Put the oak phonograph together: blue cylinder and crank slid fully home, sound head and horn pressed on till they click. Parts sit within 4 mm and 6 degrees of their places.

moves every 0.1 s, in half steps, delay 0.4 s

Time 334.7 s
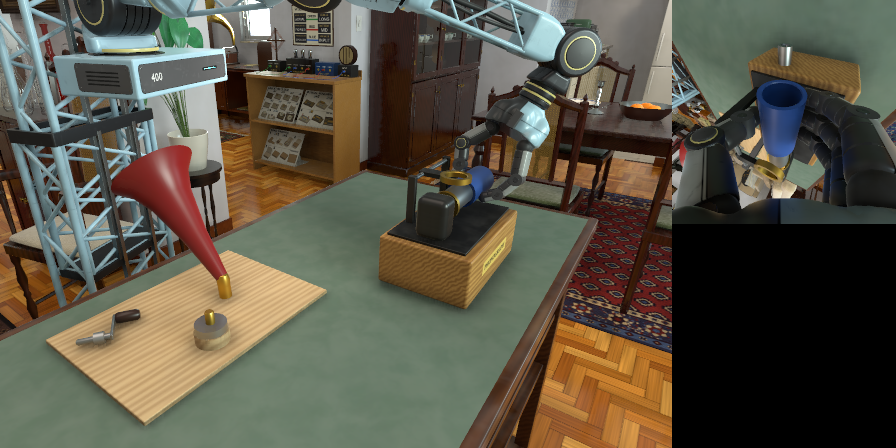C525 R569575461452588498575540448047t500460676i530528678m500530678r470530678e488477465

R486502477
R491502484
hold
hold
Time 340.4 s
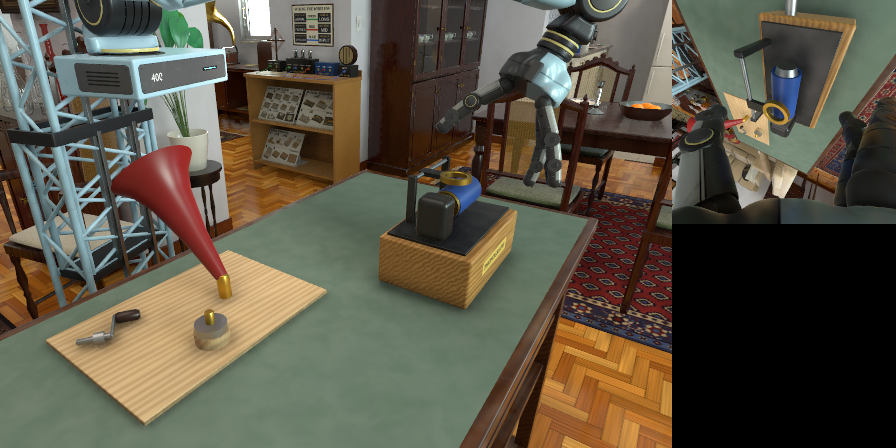C525 R567553447452588497576540450152t500410676i530621660m500588679r470624657e484466461

R419508422491468492500t500506500m500490500
R418510421491468492500t500506500m500489500
R418510421490468493500t500507500m500489500
R418508421490468493500t500508500m500488500
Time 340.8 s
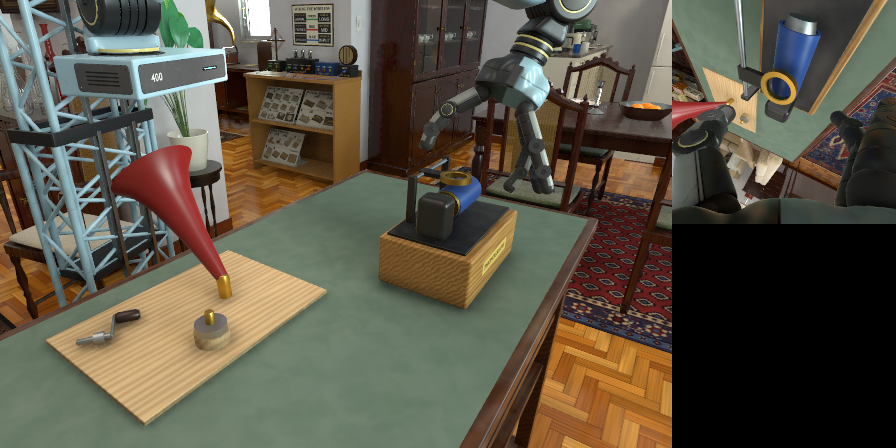C525 R555555435457589484586534462130t500422676i530621660m500575678r470625656e472454449

R418508421491468492500t500508500m500488500
R418510421491468492500t500508500m500488500
R416510420490468493500t500509500m500488496
R418510421490468493500t500509500m500488491
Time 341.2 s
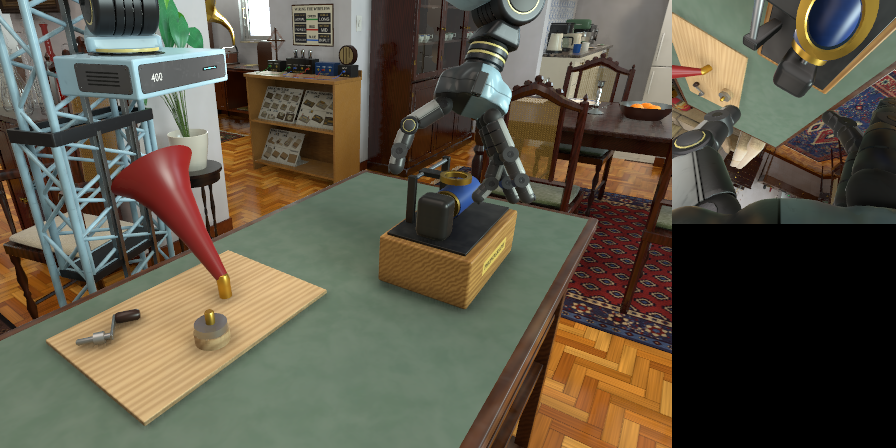C525 R539557418467589469594528481111t500429676i530621660m500563678r470625657e456441439

R418510421490468493500t500509500m500488486
R416512420491468492500t500509500m500490486
R416512420491468492500t500509500m500490491
R415512421491468492500t500510495m500490495
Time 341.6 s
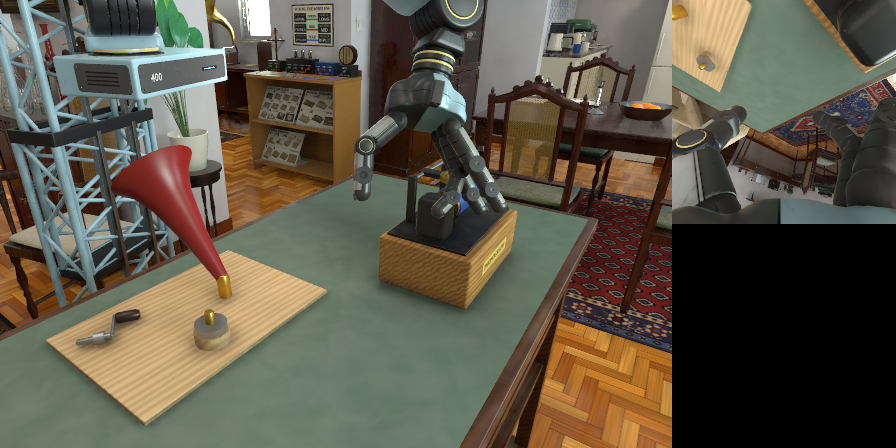C525 R523559402480588457597522501088t500437676i530622660m500548677r470625657e439430432

R416510420490468493500t500511490m500497498e429498474
R415512418490468493500t500512485m500497499e426504472
R416512417490468491500t500511485m500498500e432504477
R418510418490468491500t500510490e454492494
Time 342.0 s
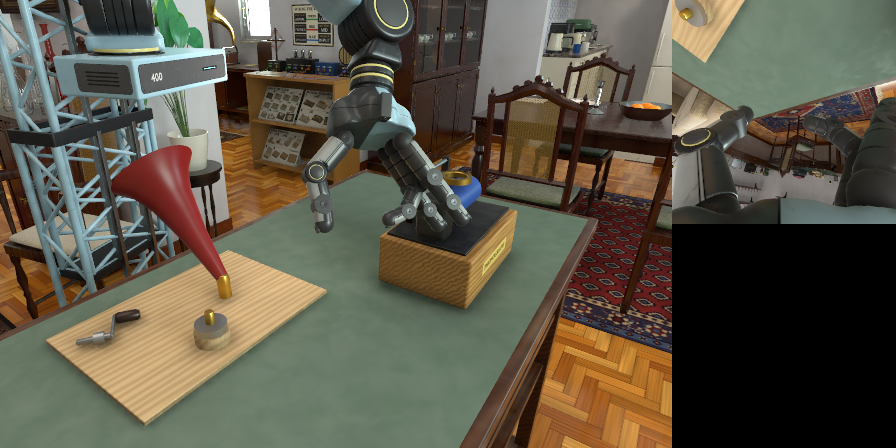C525 R507561385496586449596518522064t500447676i530622660m500534662r470625657e421423428

R418512421490468491500t500508495e467492498
R419512422490468493500t500506500e447512482
R416512425490468493500t500501503i500501499m500490496r500498502e419532465
R417514428491470495500t500496501i500503497m500499500r500499500e417536466
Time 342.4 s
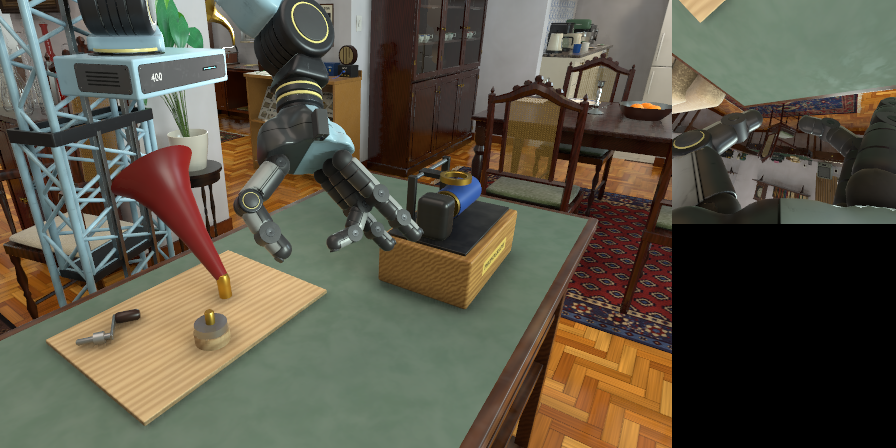C525 R491563369512582444589516543043t500462663i530622660m500528660r470625657e404420424

R420514436491468495500t500499500m500501501e429534474
R421518448494466497500t500503499r500501499
R417520458496464502500i500505496r500505496
R416522474499464504500m500501500r500505496e427536483
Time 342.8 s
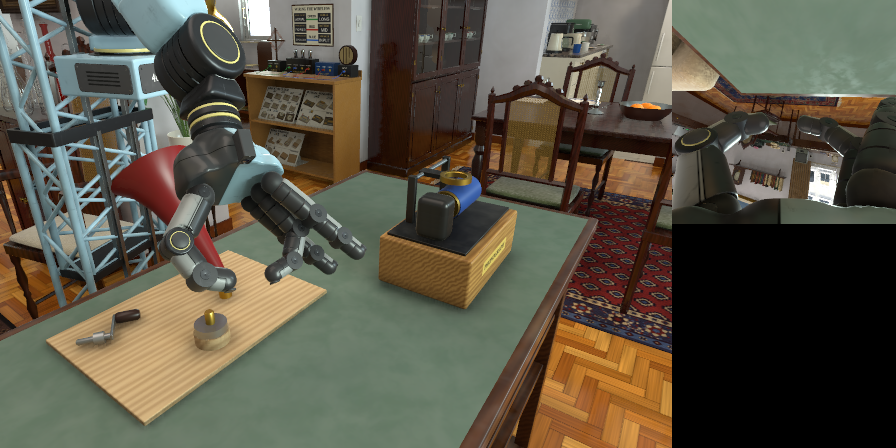C525 R475566353529577443578516561033t500469658i530622660m500525659r470625657e389419422

R423524493500462508500e447526490
R431526514504464514500i500501499e473512497
R437528532507466517500e496500502
R445528550508468518500
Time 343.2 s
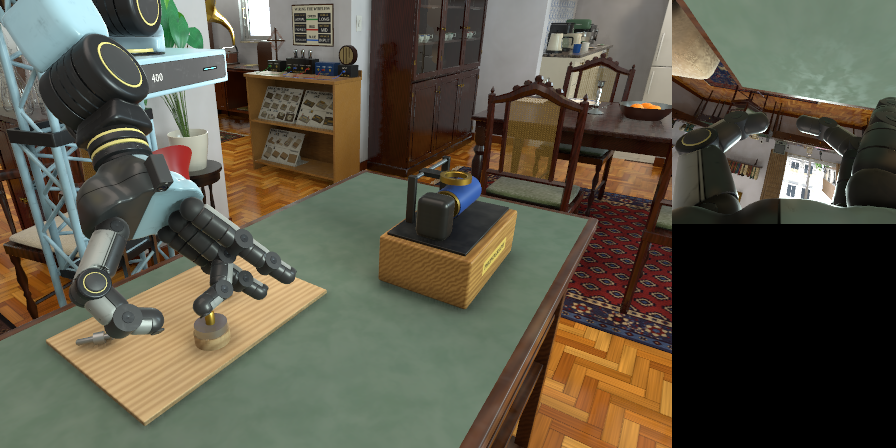C525 R460568342542575448561518577033t500469658i530622660m500526660r470621660e369425418

R448528561508470524500
R456528570510472525500
R462528576510474528500e567470506
R462530579510474528500e575472506
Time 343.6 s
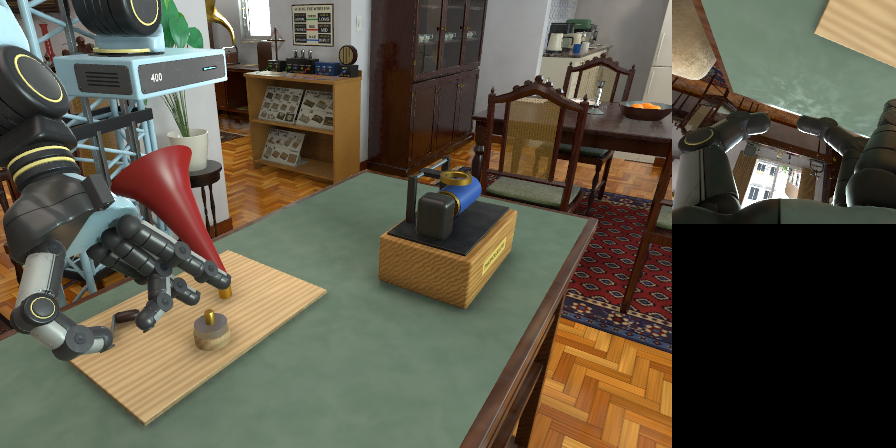C525 R446574344547579462538521590032t500471658i530625657m500526660r470623658e356427419

R458532583510474531500e585472507
R459530584510474531500e590474508
R462528579512474529500e594480506
R463528577510474528500e599484506
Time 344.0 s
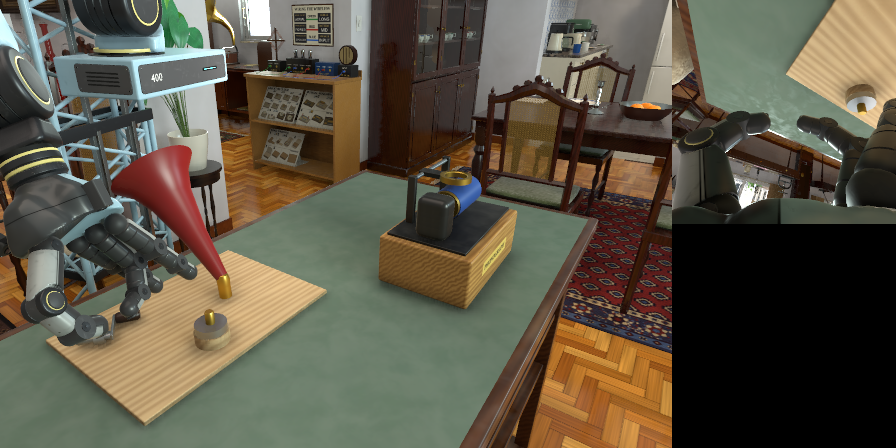C525 R437579358540588475516520597032t500471658i530625657m500526660r470623658e358422421

R465530578510474528500
R465530578510474528500
R466528574510476528500
R471524563508480524500
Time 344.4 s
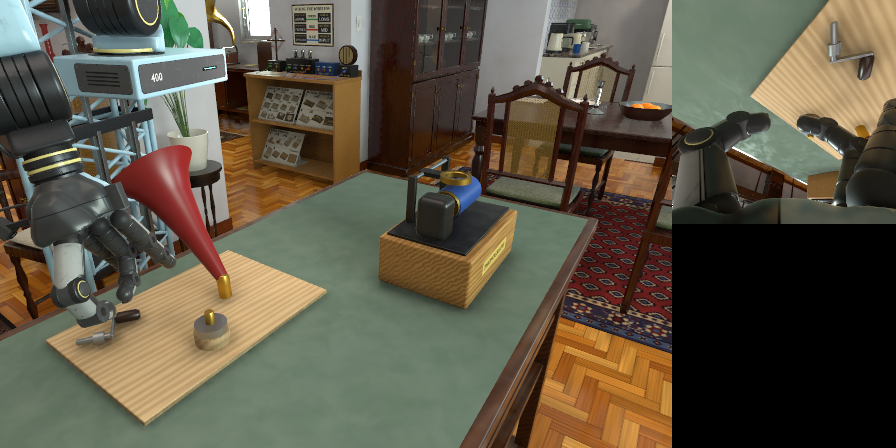C525 R428585375525596487493515599032t500471658i530625657m500526660r470623658e370416424

R481516545505486518500
R489510528503492511500
R494506513
hold
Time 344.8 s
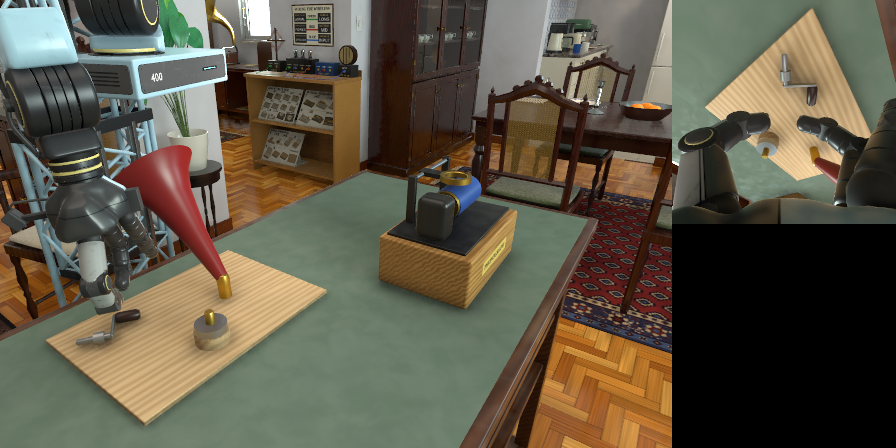C525 R420591391508600497473505596032t500471658i530625657m500526660r470623658e384414426

hold
R500502500500498500500
hold
R497502500500500500500
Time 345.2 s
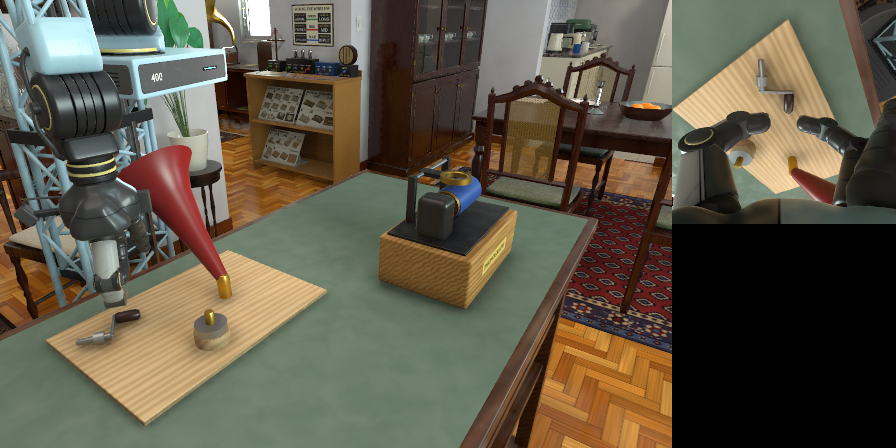C525 R417593398500600500466500594032t500471658i530625657m500526660r470623658e393413427

hold
hold
R499522504
R499542510500498500500
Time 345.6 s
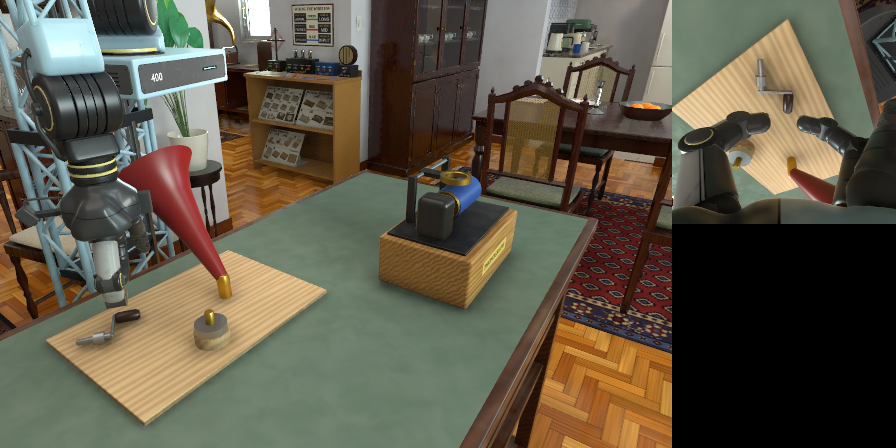C525 R417594398500600500466500594032t500471658i530625657m500526660r470623658e393414427

R499554510
R497552506
R497546503
R497540500
R499530501
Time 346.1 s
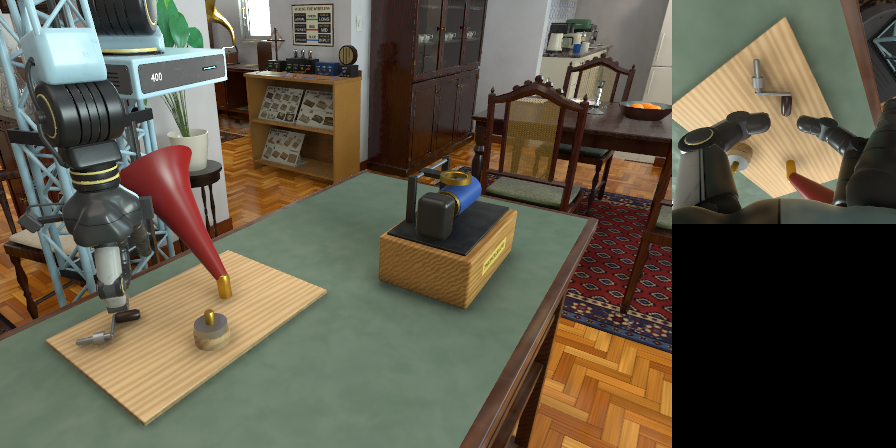C525 R417598399500600500465500594032t500471658i530625657m500526660r470623658e396416425

R499522501
hold
hold
hold
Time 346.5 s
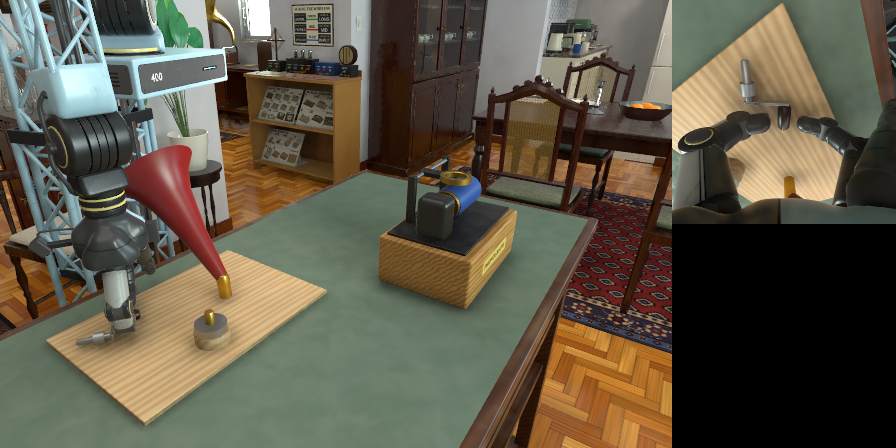C525 R417607400500600500465500594032t500471658i530625657m500526660r470623658e401424421

Rm500501502
hold
Rt500500501
hold
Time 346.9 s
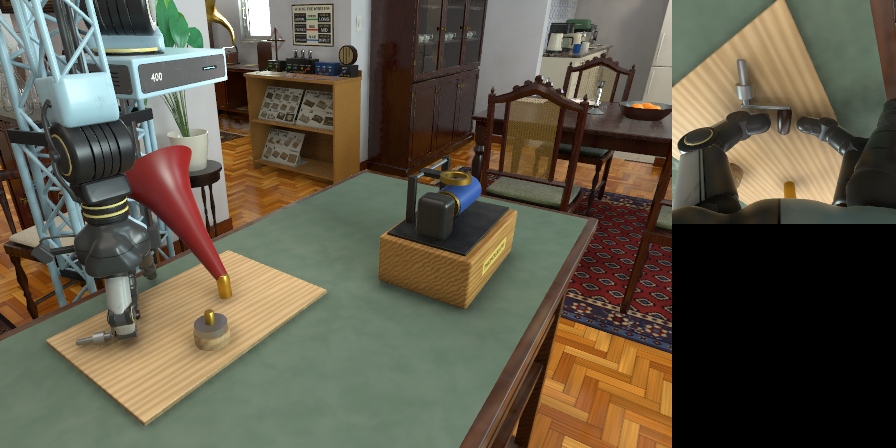C525 R418609400500600500465500594032t500471657i530625657m500526659r470623658e402426420

Rm500501503
Rt500501501m500500502
R497506500t500505500m500496501
R497506500
Rm500496501
R497504500t500503500m500496501
Rm500496501
Rt500503501m500496501
Rm500496501
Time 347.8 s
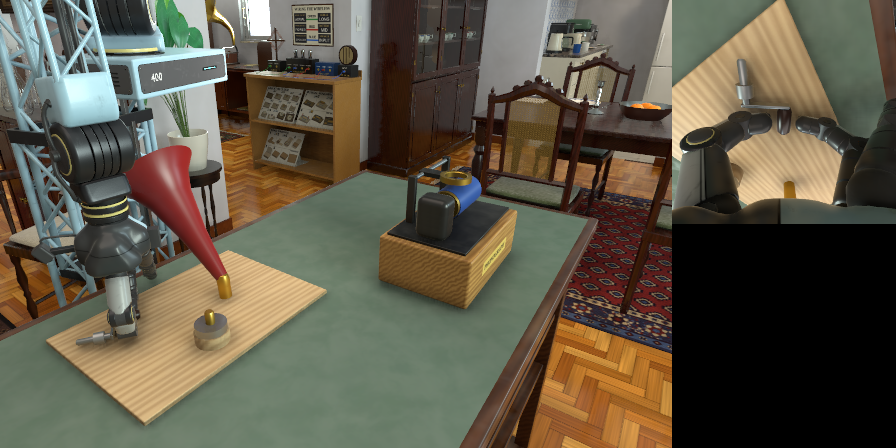C525 R418609400500600500465500594027t500474657i530625657m500524659r470623658e402425420

Rt500504500m500496500
Rt500504500m500495500
Rt500504500m500495500
Rt500501499i500499501m500497499r500501499
